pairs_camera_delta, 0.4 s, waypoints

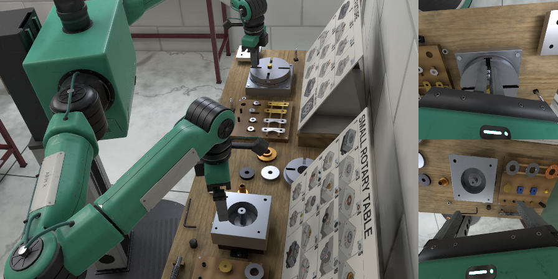R 26 117 919, 12 73 67, 4 67 -74, 110. L 162 -270 1494, 11 74 66, 44 -64 63, 7. Base. Camera 906, -12 -73 -67

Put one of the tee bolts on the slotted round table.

R: position x=+0 y=+0 z=+0 | L: position x=+15 y=+0 z=-4 rotation rx=-0.2 ry=+0.2 rz=-0.1 grip=-7 | base forward=+0 left=+0 turn_left=+0.0
